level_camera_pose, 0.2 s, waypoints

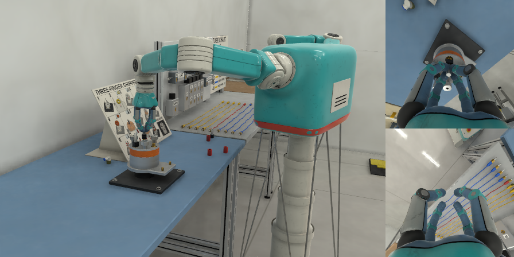R 405 309 1978, 0 100 0, -91 0 40, 26, tips 0 -20 123, 20 0 123, 0 20 123, -20 0 123. L -153 368 1329, -1 100 0, 53 1 85, 4, tips 0 8 122, 10 0 123, 0 -9 123, -7 0 123. Base. Camera 536, 1 26 96, 100 -3 0
R601577745500600500409500540026t500500500i500500500m500500500r500500500 L462592582499600500553501585004t500500500i500500500m500500500r500500500 B500500500

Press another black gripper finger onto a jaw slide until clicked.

R601577745500600500409500540027i501500501 L462593582499600500552501585000t501486491i475500482m502522485r521500485
